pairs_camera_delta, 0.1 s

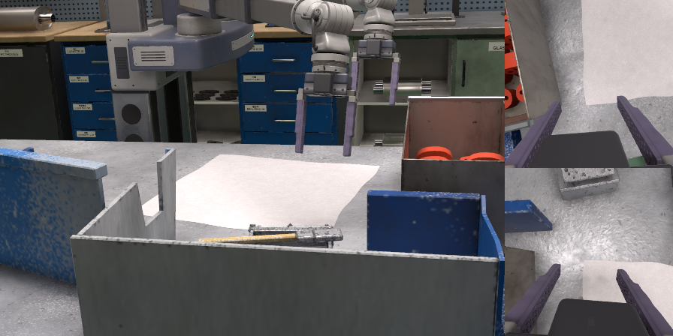R 131 -36 1299, -8 100 0, -93 -7 37, 80. L 283 -161 1649, -8 100 0, -92 -8 38, 80. Camera 550, -5 -95 -31

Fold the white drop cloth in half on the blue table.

R: position x=+1 y=+26 z=+9 | L: position x=+2 y=+26 z=+9
